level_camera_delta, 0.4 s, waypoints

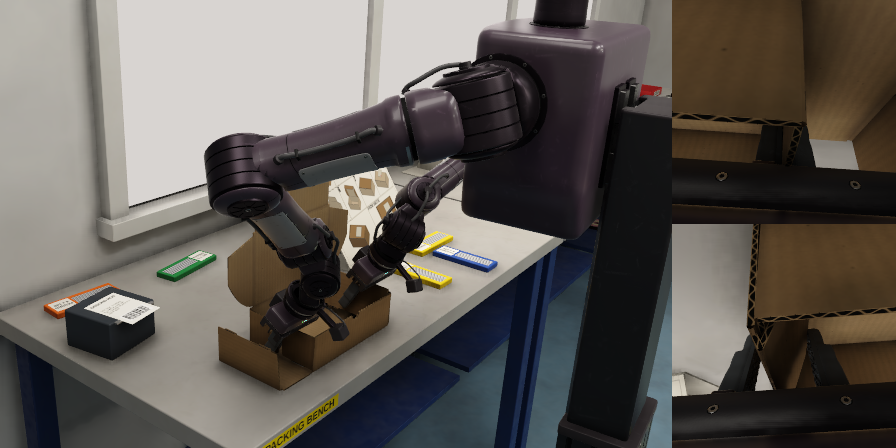R 64 700 1412, -42 85 32, -61 0 -79, 40. L -86 718 1235, -40 86 31, -62 0 -78, 3. Base. Camera 737, 2 36 93, 100 -4 0

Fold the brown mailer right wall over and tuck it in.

R500501503500500500460 L501508497500501501497 B500500500
